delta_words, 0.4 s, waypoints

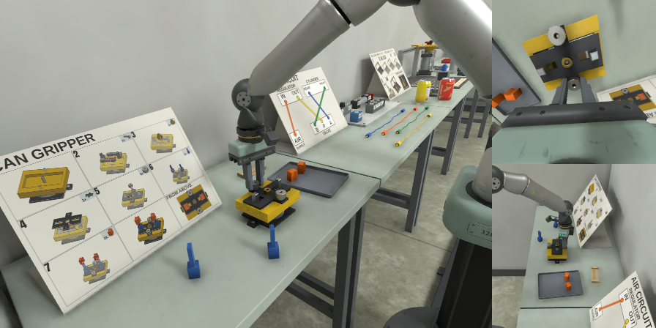R -5 350 658, 0 100 0, -82 0 -58, 24. Camera 1229, -3 41 91, 100 8 0

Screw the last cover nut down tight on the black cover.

R down 1 cw 54 close 24
